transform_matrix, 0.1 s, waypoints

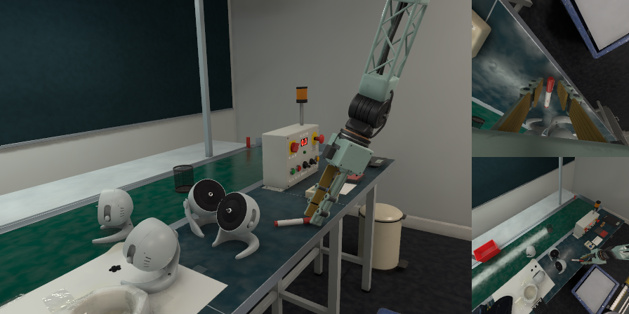R 834 -191 32, 35 26 -90, -69 72 -5, 42. Base. Camera 453 665 441, 60 -76 -24, -79 -61 -5
matrix: -0.636 -0.690 0.346 0.834 -0.640 0.722 0.263 -0.191 -0.431 -0.055 -0.901 0.032; gripper: 0.042
base: 0.000 0.000 0.000

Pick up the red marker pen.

matrix: -0.632 -0.695 0.344 0.834 -0.646 0.717 0.262 -0.191 -0.428 -0.057 -0.902 0.032; gripper: 0.002
